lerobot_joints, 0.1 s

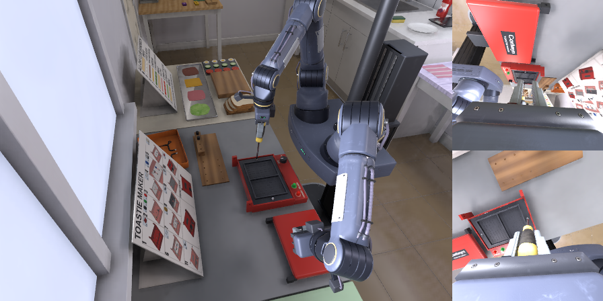R joints -57 38 -19 95 -5 61 59, 380 60 1015, 2 -1 -100, -26 -97 0, 29. L joints 28 40 -41 63 36 108 27, 387 484 1007, 0 -70 -71, 100 0 0, 18. Torso joints 525. Base. Camera 662 840 1691, -14 -71 -69, -98 20 -1
{"right_j1.pos": -57.1, "right_j2.pos": 38.1, "right_j3.pos": -18.7, "right_j4.pos": 95.0, "right_j5.pos": -5.3, "right_j6.pos": 61.1, "right_j7.pos": 58.5, "right_grip.pos": 27, "left_j1.pos": 27.9, "left_j2.pos": 39.6, "left_j3.pos": -41.2, "left_j4.pos": 63.2, "left_j5.pos": 35.9, "left_j6.pos": 107.6, "left_j7.pos": 27.1, "left_grip.pos": 16, "t1.pos": 524.7, "forward.pos": 0.0, "left.pos": 0.0, "turn_left.pos": 0.0}

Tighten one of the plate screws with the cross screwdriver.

{"right_j1.pos": -59.2, "right_j2.pos": 38.9, "right_j3.pos": -22.4, "right_j4.pos": 95.3, "right_j5.pos": -2.3, "right_j6.pos": 60.6, "right_j7.pos": 71.4, "right_grip.pos": 0, "left_j1.pos": 27.9, "left_j2.pos": 39.5, "left_j3.pos": -41.2, "left_j4.pos": 63.2, "left_j5.pos": 35.9, "left_j6.pos": 107.6, "left_j7.pos": 27.2, "left_grip.pos": 16, "t1.pos": 524.4, "forward.pos": -0.1, "left.pos": -0.1, "turn_left.pos": 0.0}
